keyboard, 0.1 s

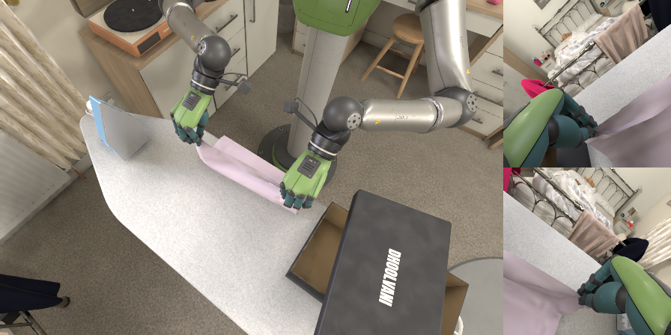R -159 578 383, -9 99 -11, -59 -14 -80, 0, tips 14 41 126, 22 49 125, 3 48 127, -12 47 122, -27 49 109. L 72 580 222, -10 99 -14, 59 17 79, 0, tips 13 -43 124, 23 -48 125, 3 -50 126, -13 -47 122, -27 -49 109. Camera 1588, -2 89 46, 100 2 0

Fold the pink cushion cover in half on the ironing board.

R> d6 f1 w9 k3 j3 L> d6 f2 w8 k3 j2
